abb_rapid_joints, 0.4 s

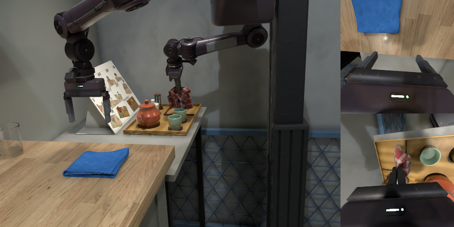R joints -27 25 -2 116 24 -92 -6, 311 -386 150, -3 -36 -93, 8 93 -36, 3. L joints 75 42 -93 83 -75 -10 34, 512 228 209, 0 0 -100, 99 -10 0, 110. Torso joints 930. Base. Camera 111 1169 515, 15 -94 -30, -99 -14 -7
T_ROB_R: MoveAbsJ [-27.4,25.4,-2.3,115.9,23.9,-92.3,-5.7], vmax, fine, tool0;
T_ROB_R: g_MoveTo 2.9;
T_ROB_L: MoveAbsJ [74.5,41.8,-92.7,82.5,-75.2,-9.8,33.9], vmax, fine, tool0;
T_ROB_L: g_MoveTo 109.7;
Set_torso [929.8];
Set_base [0.0,0.0,0.0];

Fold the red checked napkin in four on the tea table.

T_ROB_R: MoveAbsJ [-26.8,27.4,-4.0,116.9,24.3,-94.3,-3.3], vmax, fine, tool0;
T_ROB_R: g_MoveTo 2.6;
T_ROB_L: MoveAbsJ [74.5,41.8,-92.6,82.6,-75.2,-9.8,34.0], vmax, fine, tool0;
